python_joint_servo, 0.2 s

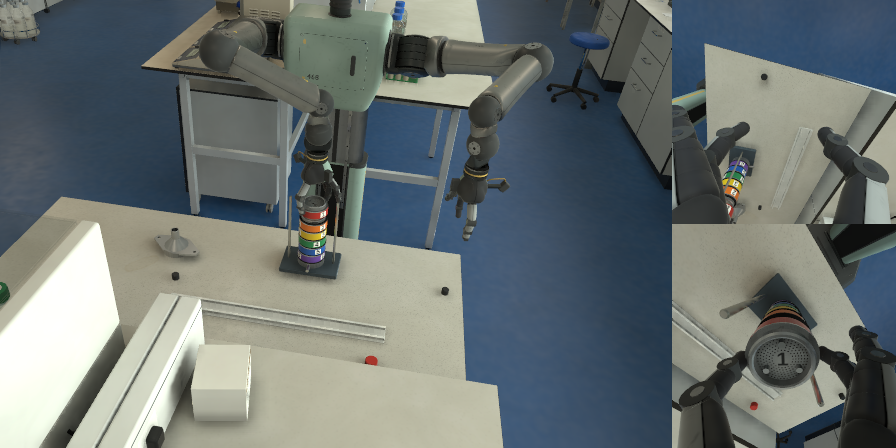R joints 103 6 -114 116 -64 2 52, 379 14 233, 0 0 -100, -82 57 0, 76, tips 0 -49 145, 23 79 145, 0 44 147, -23 78 145. L joints 122 65 -128 103 -79 11 -44, 484 426 313, -1 -1 -100, 98 19 -1, 79, tips 0 49 145, 23 -102 129, 0 -48 147, -23 -102 129. Torso joints 883. Base. Camera 1762 244 1162, -81 -10 -58, -17 98 7
right.servo_j([1.803, 0.101, -1.989, 2.019, -1.115, 0.038, 0.914])
right.gripper.move(0.076)
right.move_thumb(0.000, -0.049, 0.145)
right.move_index(0.023, 0.079, 0.145)
right.move_middle(0.000, 0.044, 0.147)
right.move_ring(-0.023, 0.078, 0.145)
left.servo_j([2.133, 1.132, -2.234, 1.806, -1.374, 0.197, -0.766])
left.gripper.move(0.079)
left.move_thumb(0.000, 0.049, 0.145)
left.move_index(0.023, -0.102, 0.129)
left.move_middle(0.000, -0.048, 0.147)
left.move_ring(-0.023, -0.102, 0.129)
torso.move(0.883)
base.move(0.000, 0.000, 0.000)

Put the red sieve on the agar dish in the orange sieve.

right.servo_j([1.777, 0.093, -2.008, 2.006, -1.105, 0.009, 0.904])
right.gripper.move(0.061)
right.move_thumb(0.000, -0.028, 0.143)
right.move_middle(0.000, 0.012, 0.140)
left.servo_j([2.133, 1.133, -2.234, 1.807, -1.375, 0.196, -0.766])
left.gripper.move(0.080)
left.move_thumb(0.000, 0.050, 0.145)
left.move_index(0.023, -0.102, 0.130)
left.move_ring(-0.023, -0.102, 0.130)
